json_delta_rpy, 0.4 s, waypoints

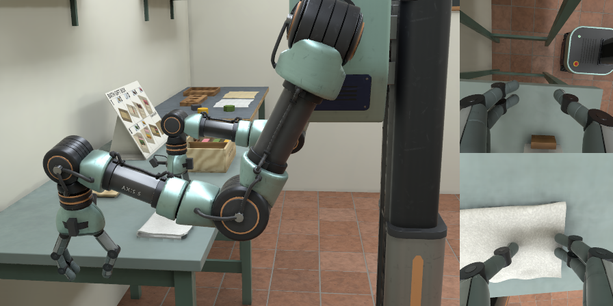R 473 -378 28, 0 -1 -100, -5 -100 1, 52, tips 0 -35 146, 12 34 147, -12 34 147. L 512 198 85, -1 -17 -98, -100 -1 1, 50, tips 0 34 146, 12 -33 147, -12 -33 147. Base. Camera 87 1163 563, 15 -96 -24, -99 -14 -2

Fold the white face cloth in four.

{"right": {"position": {"x": 0.4, "y": 0.1, "z": -3.2}, "thumb": {"thumb_x": 0.0, "thumb_y": -0.3, "thumb_z": 0.0}, "index": {"index_x": 0.0, "index_y": 0.1, "index_z": 0.3}, "middle": {"middle_x": 0.0, "middle_y": 0.1, "middle_z": 0.3}}, "left": {"thumb": {"thumb_x": 0.0, "thumb_y": 0.7, "thumb_z": 0.0}, "index": {"index_x": 0.0, "index_y": 0.4, "index_z": -0.1}, "middle": {"middle_x": 0.0, "middle_y": 0.4, "middle_z": -0.1}}}
